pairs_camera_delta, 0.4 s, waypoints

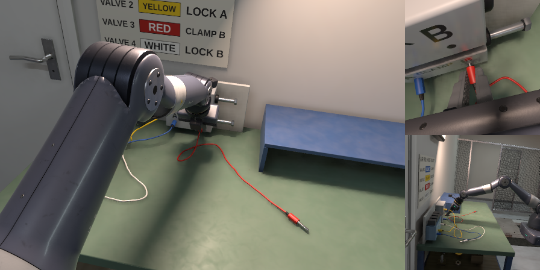R -5 -24 932, 6 39 92, 98 16 -13, 12. Base. Camera 555, 6 -83 -56

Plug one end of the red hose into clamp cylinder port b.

position x=+2 y=-7 z=+9 rotation rx=+0.6 ry=+0.2 rz=-0.1 grip=-12 | base forward=+0 left=+0 turn_left=+0.0
